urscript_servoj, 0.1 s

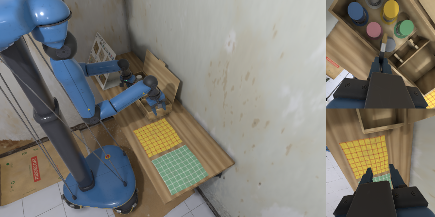R joints -6 -3 110 0 -96 -91, 442 -177 993, 21 2 -98, 97 12 21, 50. L joints -14 -12 105 -9 -87 54, 373 175 913, 15 13 -98, 65 -76 0, 12. Torso joints 845. Base. Camera 117 -1011 1900, 27 65 -71, 92 -39 -1
servoj([-0.1006, -0.0518, 1.9252, 0.0015, -1.6765, -1.5946]) # right
rq_move(120) # right
servoj([-0.2492, -0.2048, 1.8252, -0.1619, -1.5150, 0.9510]) # left
rq_move(222) # left
set_torso([0.845])
set_base([0.000, 0.000, 0.0000])

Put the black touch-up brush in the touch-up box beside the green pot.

servoj([-0.2588, -0.1476, 1.7719, -0.1443, -1.4961, 0.8136]) # left
rq_move(255) # left
set_base([0.000, 0.000, -0.0002])
